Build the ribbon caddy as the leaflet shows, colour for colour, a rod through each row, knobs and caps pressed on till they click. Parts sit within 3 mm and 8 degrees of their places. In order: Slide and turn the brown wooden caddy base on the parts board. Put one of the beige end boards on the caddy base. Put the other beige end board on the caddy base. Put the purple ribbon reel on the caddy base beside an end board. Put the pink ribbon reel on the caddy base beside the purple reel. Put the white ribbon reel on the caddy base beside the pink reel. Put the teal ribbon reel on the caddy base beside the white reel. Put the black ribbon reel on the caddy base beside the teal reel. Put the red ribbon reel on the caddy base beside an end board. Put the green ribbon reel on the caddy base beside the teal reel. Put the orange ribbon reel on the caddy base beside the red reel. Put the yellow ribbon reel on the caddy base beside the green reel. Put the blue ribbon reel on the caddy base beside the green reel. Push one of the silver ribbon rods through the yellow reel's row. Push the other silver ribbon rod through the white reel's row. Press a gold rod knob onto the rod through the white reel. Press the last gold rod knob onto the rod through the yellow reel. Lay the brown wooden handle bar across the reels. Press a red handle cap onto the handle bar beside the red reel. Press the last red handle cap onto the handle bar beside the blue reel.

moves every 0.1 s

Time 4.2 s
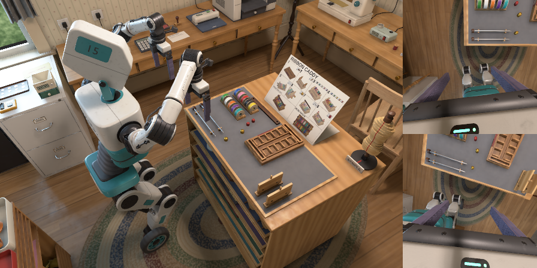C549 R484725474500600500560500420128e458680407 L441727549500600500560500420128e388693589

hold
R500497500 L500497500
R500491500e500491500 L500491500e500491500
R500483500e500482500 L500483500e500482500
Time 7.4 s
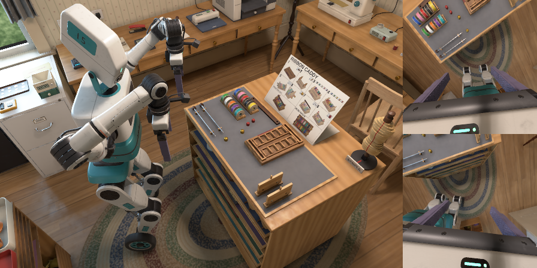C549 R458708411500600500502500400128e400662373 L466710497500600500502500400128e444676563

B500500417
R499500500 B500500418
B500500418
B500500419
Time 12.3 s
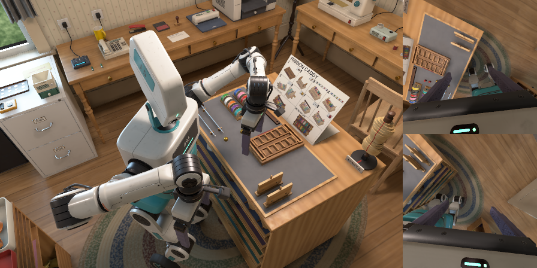C549 R487707339500600500460500408128e415662329 L538723427500600500450500414105e541678498

L525537541500509500460e509529543
L525537541501510500475e505529542
L524537541501510500500
L524537540501509500500
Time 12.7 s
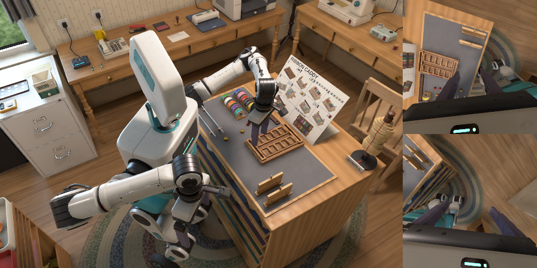C549 R487707339500600500460500408128e415662329 L547737443500600500439500421063e543691517

L525538540501509500500
L526538541500510500500
L527537541500510500500
L526536540501509500500e485522531
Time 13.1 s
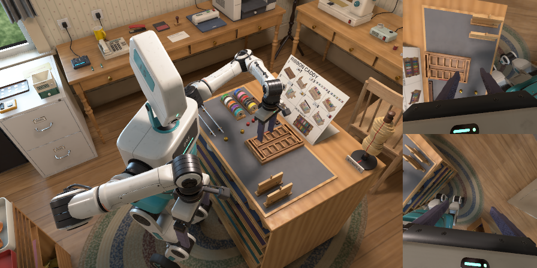C549 R487707339500600500460500408128e415662329 L559756463499600499427499432063e538705534

L525537539501509499500e483518528
L524538539500510499500e482518526
L523538540500510499500
L523537540501510499500
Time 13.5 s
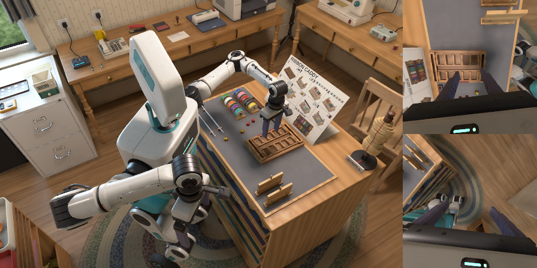C549 R487707339500600500460500408128e415662329 L568771479499600500419499442063e530713545

L523536538501509499500
L521531533500508500500
L517524527500507500500
L510513515
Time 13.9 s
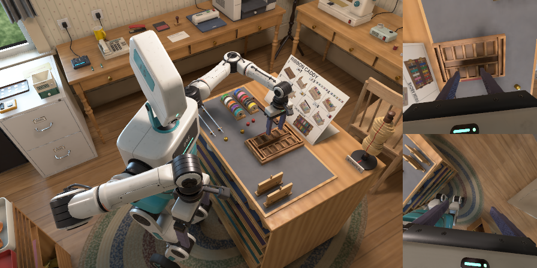C549 R487707339500600500460500408128e415662329 L577787496499600500411499454063e525717550

L503504504
hold
hold
hold
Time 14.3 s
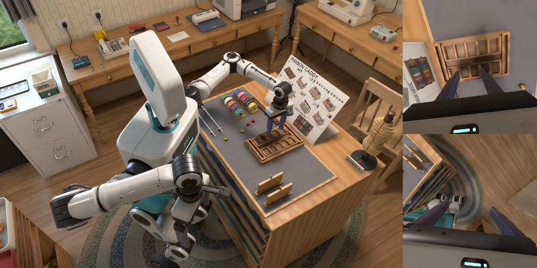C549 R487707339500600500460500408128e415662329 L578788497499600500411500455063e525718550

hold
L497507499
L494514499
L493517500
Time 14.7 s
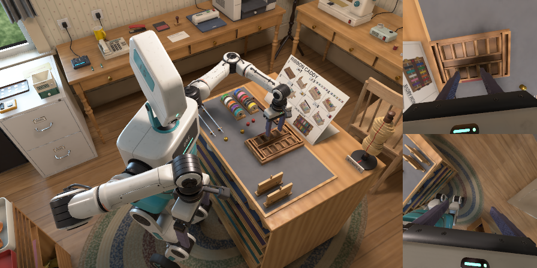C549 R487707339500600500460500408128e415662329 L576792497500600500411500455063e524718550

L493517500
L494517499500500499500
L495515499
L497510499
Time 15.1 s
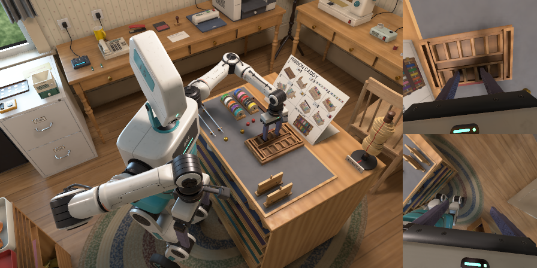C549 R487707339500600500460500408128e415662329 L574798497500600501411501455063e523720551

hold
L500500500
L500499500500500500473
hold
L500500500
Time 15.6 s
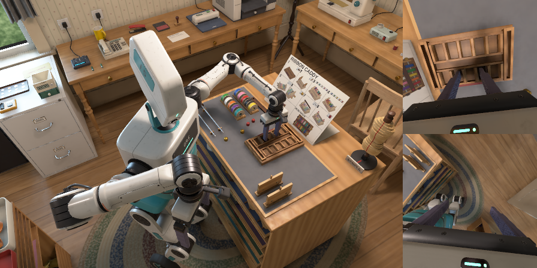C549 R487707339500600500460500408128e415662329 L574799496500600500411500455049e523720551

hold
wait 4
L498500499
L495500498500499500500
L491500494500497500500
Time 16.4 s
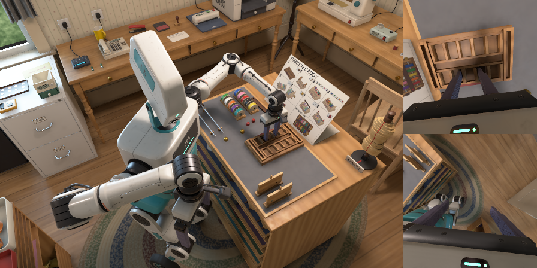C549 R487707339500600499460499408128e415662329 L573799496501600501411501454049e523720551

L486500491500494500500
L482500488499490501500
L480500486498487502500
L481500485498484502500
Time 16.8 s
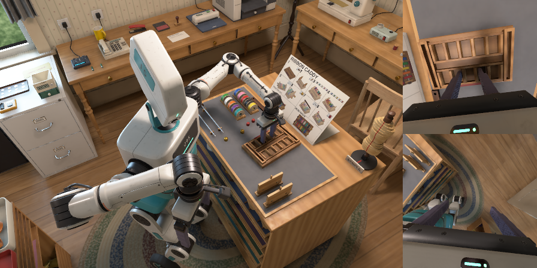C549 R487707339500600499460499408128e415662329 L568799493501600501419501441049e523720552

L480500484499482501500
L482500484499481501500
L482500485499481501500
L484500485499481501500
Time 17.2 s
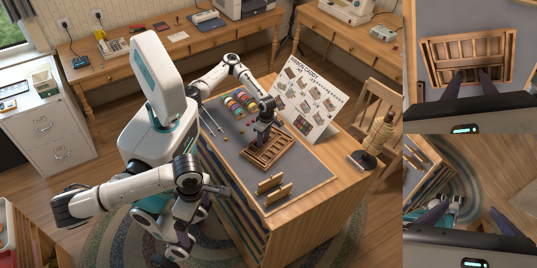C549 R487707339500600499460499408128e415662329 L563799488501600501433502425050e523720551

L486500485499480501500
L488500485498480501500
L489499485498480501500
L490499485498479501500
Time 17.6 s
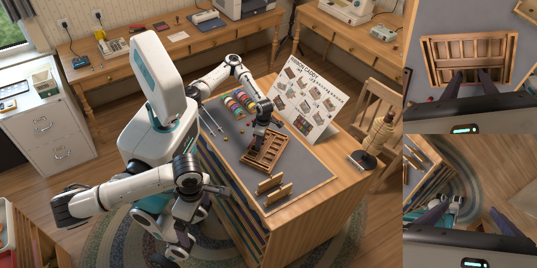C549 R487707339500600499460499408128e415662329 L558799483500600501458501409052e526720549

L491499486499479500500e506497495
L492499486498480500500e506497495
L494499487499480500500e507499495
L495499488499479500500e507500494
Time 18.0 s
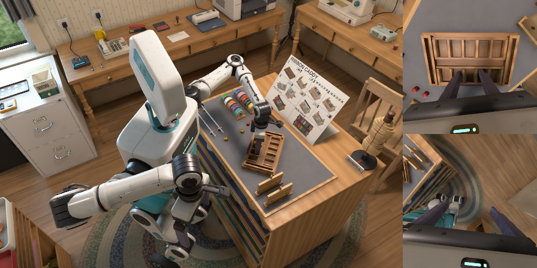C549 R487707339500600499460500408128e415662328 L555799478500600501482501402053e528720547

L496499487499478500500
L497499487499478500500
L497499487499478500500
L498499487499478500500
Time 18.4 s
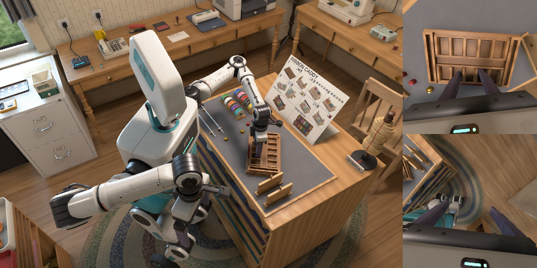C549 R487707339500600499460499408128e415662329 L553799474500600501508501400055e531720545

L499499489500479500500
L500499490499481500500
L500499493499484500500
L500499494499487500500
